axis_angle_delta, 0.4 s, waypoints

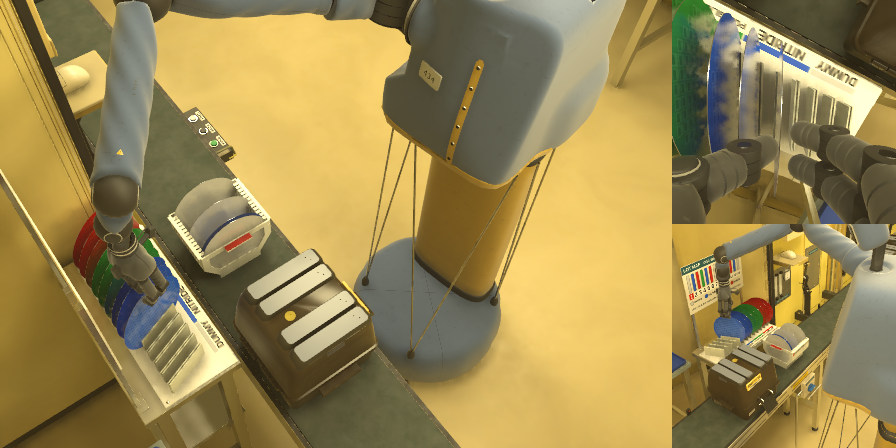R 880 -263 308, -1 6 -100, -20 98 6, 8, tips 0 -16 177, 15 15 178, -15 15 178. Base. Camera 1188 581 1811, -41 -36 -84, -68 73 2

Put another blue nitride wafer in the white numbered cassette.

position: -0.1 0.0 -0.8; rotation: -0.09 -0.98 -0.16 0.3; gripper: 0.9; thumb: 0.0 0.0 -0.1; index: 0.0 0.0 0.0; middle: 0.0 0.0 0.0
base: 0.0 0.0 0.0
